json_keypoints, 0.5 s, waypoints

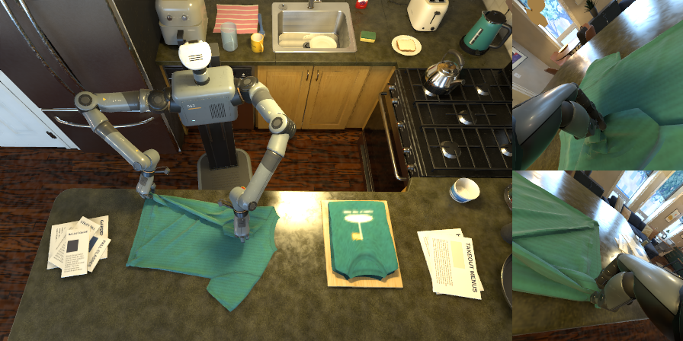R 416 -334 37, 0 0 -100, 80 -59 0, 0, tips 16 37 124, 24 52 124, 6 50 126, -14 43 56. L 679 79 50, 0 0 -100, -100 5 0, 0, tips 12 -49 119, 23 -35 118, 6 -64 127, -13 -48 119. Base. Camera 1079 116 1459, -45 5 -89, 14 99 -1
{"right": {"points": [415.2, -333.8, 156.9, 407.5, -327.6, 36.9, 423.5, -339.5, 36.9], "thumb": [15.7, 37.3, 123.7], "index": [23.9, 51.6, 124.2], "middle": [5.6, 49.7, 125.6], "ring": [-13.6, 43.0, 56.2]}, "left": {"points": [678.6, 79.0, 169.8, 668.6, 80.0, 49.8, 688.6, 79.0, 49.8], "thumb": [11.9, -48.9, 119.4], "index": [22.5, -35.1, 118.1], "middle": [5.6, -63.7, 127.0], "ring": [-12.7, -48.2, 118.5]}, "base": [0.0, 0.0, 0.000]}

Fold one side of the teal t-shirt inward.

{"right": {"points": [408.6, -331.6, 152.9, 400.6, -325.4, 32.9, 416.8, -337.1, 32.9], "thumb": [22.5, 77.8, 101.2], "index": [22.0, 32.3, 114.6], "middle": [5.6, 27.8, 111.5], "ring": [-13.4, 42.4, 56.4]}, "left": {"points": [677.7, 72.8, 162.1, 667.3, 73.8, 42.2, 687.2, 72.0, 42.1], "thumb": [21.8, -75.9, 103.3], "index": [21.7, -25.2, 111.9], "middle": [5.6, -44.8, 118.3], "ring": [-13.0, -48.0, 118.4]}}
